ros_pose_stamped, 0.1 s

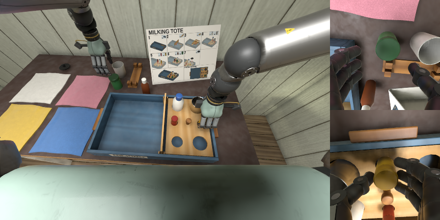R 360 -173 906, -1 -3 -100, -100 6 1, 33, tips 0 -25 145, 23 23 146, 0 26 147, -23 22 146. L 647 305 960, 0 -1 -100, 100 -6 0, 75, tips 0 47 145, 23 -45 147, 0 -46 147, -23 -45 147. Base. Head 0 58. Camera 124 0 1367, 53 0 -85, 0 -100 0
right_pose: {position: {x: 0.3595, y: -0.1728, z: 0.9063}, orientation: {x: 0.686, y: -0.727, z: 0.010, w: 0.014}}
right_gripper: {position: 0.0332}
right_thumb: {thumb_x: 0.0000, thumb_y: -0.0250, thumb_z: 0.1453}
right_index: {index_x: 0.0230, index_y: 0.0226, index_z: 0.1465}
right_middle: {middle_x: 0.0000, middle_y: 0.0259, middle_z: 0.1471}
right_ring: {ring_x: -0.0230, ring_y: 0.0219, ring_z: 0.1462}
left_pose: {position: {x: 0.6473, y: 0.3052, z: 0.9600}, orientation: {x: 0.727, y: 0.687, z: -0.002, w: 0.002}}
left_gripper: {position: 0.0755}
left_thumb: {thumb_x: 0.0000, thumb_y: 0.0475, thumb_z: 0.1451}
left_index: {index_x: 0.0230, index_y: -0.0454, index_z: 0.1469}
left_middle: {middle_x: 0.0000, middle_y: -0.0457, middle_z: 0.1468}
left_ring: {ring_x: -0.0230, ring_y: -0.0452, ring_z: 0.1469}
base: {forward: 0.0000, left: 0.0000, turn_left: 0.000}
head: {pan: -0.001, tilt: 1.014}

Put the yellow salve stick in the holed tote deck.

right_pose: {position: {x: 0.3595, y: -0.1736, z: 0.8942}, orientation: {x: 0.686, y: -0.727, z: 0.009, w: 0.013}}
right_gripper: {position: 0.0293}
right_thumb: {thumb_x: 0.0000, thumb_y: -0.0229, thumb_z: 0.1447}
right_index: {index_x: 0.0230, index_y: 0.0219, index_z: 0.1464}
right_middle: {middle_x: 0.0000, middle_y: 0.0236, middle_z: 0.1467}
right_ring: {ring_x: -0.0230, ring_y: 0.0214, ring_z: 0.1461}
left_pose: {position: {x: 0.6474, y: 0.3051, z: 0.9600}, orientation: {x: 0.727, y: 0.687, z: -0.003, w: 0.002}}
left_gripper: {position: 0.0763}
left_thumb: {thumb_x: 0.0000, thumb_y: 0.0479, thumb_z: 0.1451}
left_index: {index_x: 0.0230, index_y: -0.0458, index_z: 0.1469}
left_middle: {middle_x: 0.0000, middle_y: -0.0461, middle_z: 0.1468}
left_ring: {ring_x: -0.0230, ring_y: -0.0456, ring_z: 0.1469}
base: {forward: 0.0002, left: 0.0002, turn_left: 0.000}
